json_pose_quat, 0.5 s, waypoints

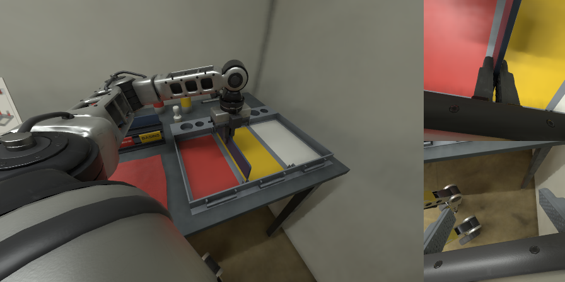R 378 -172 1046, 20 51 -84, 93 -36 0, 110. L 415 263 906, 0 0 -100, 88 -48 0, 5. Base. Head 42 42. Camera 102 56 1231, 55 50 -67, 67 -74 0
{"right": {"position": [0.378, -0.172, 1.046], "rotation": [0.161, -0.791, -0.540, -0.236], "gripper": 0.110}, "left": {"position": [0.415, 0.263, 0.906], "rotation": [0.000, 0.859, 0.512, 0.001], "gripper": 0.005}, "base": [0.000, 0.000, 0.000], "head": [0.733, 0.733]}

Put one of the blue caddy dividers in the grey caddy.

{"left": {"position": [0.412, 0.263, 0.899], "rotation": [-0.004, 0.857, 0.516, 0.000], "gripper": 0.001}}
